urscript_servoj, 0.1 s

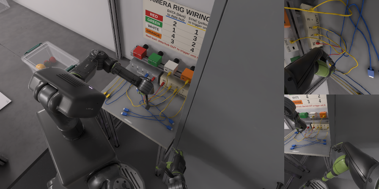R joints 54 82 -90 138 -142 21 -101, 312 -145 135, -14 61 -78, 98 22 0, 96, tips 15 -12 123, 21 106 124, 4 106 125, -13 107 122, -28 104 102. L joints 67 44 -88 109 41 -101 39, 431 272 92, -28 65 -71, -89 10 44, 0, tips 15 -37 123, 16 -57 125, 7 -45 63, -10 -43 56, -22 -42 51. Torso joints 469. Base. Camera 61 -356 1085, 30 50 -81, 85 -53 -1
servoj([0.9441, 1.4239, -1.5791, 2.4055, -2.4839, 0.3659, -1.7661]) # right
rq_move(0) # right
set_thumb([0.015, -0.012, 0.123]) # right
set_index([0.021, 0.106, 0.124]) # right
set_middle([0.004, 0.106, 0.125]) # right
set_ring([-0.013, 0.107, 0.122]) # right
set_little([-0.028, 0.104, 0.102]) # right
servoj([1.1662, 0.7668, -1.5312, 1.9101, 0.7122, -1.7600, 0.6804]) # left
rq_move(255) # left
set_thumb([0.015, -0.037, 0.123]) # left
set_index([0.016, -0.057, 0.125]) # left
set_middle([0.007, -0.045, 0.063]) # left
set_ring([-0.010, -0.043, 0.056]) # left
set_little([-0.022, -0.042, 0.051]) # left
set_torso([0.469])
set_base([0.000, 0.000, 0.0000])

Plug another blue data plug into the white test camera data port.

servoj([0.9447, 1.4252, -1.5793, 2.4063, -2.4820, 0.3656, -1.7675]) # right
servoj([1.2590, 0.6985, -1.5629, 1.7942, 0.8603, -1.7453, 0.4101]) # left
set_thumb([0.017, -0.053, 0.118]) # left
set_index([0.019, -0.040, 0.118]) # left
set_base([0.000, 0.000, -0.0001])
